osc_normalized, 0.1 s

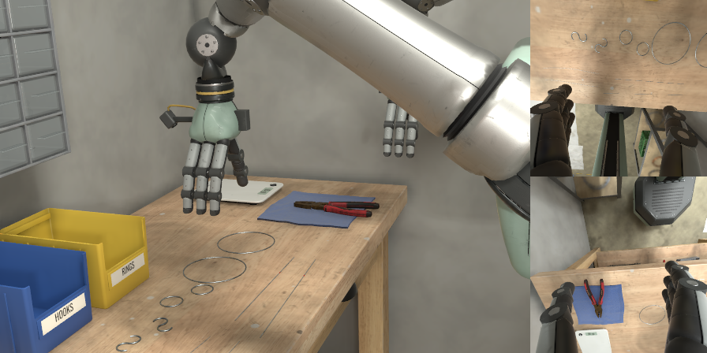R 357 -456 1088, 1 0 -100, 1 100 0, 126, tips 0 -75 145, 23 74 147, 0 74 147, -23 74 147. L 561 -6 1102, 0 0 -100, 0 -100 0, 126, tips 0 76 145, 23 -74 147, 0 -74 147, -23 -74 147. Camera 80 913 1412, 39 -88 -27, -92 -39 -6

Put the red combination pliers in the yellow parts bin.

[0.036, -0.052, -0.001, 0.009, -0.046, -0.010, -1.00, 0.000, 0.000, 0.000, 0.000, 0.000, 0.000, 0.000, 0.000, 0.000, 0.000, 0.000, 0.000, 0.000, 0.000, 0.000, 0.000, 0.000, 0.000, -1.00, 0.000, 0.000, 0.000, 0.000, 0.000, 0.000, 0.000, 0.000, 0.000, 0.000, 0.000, 0.000]
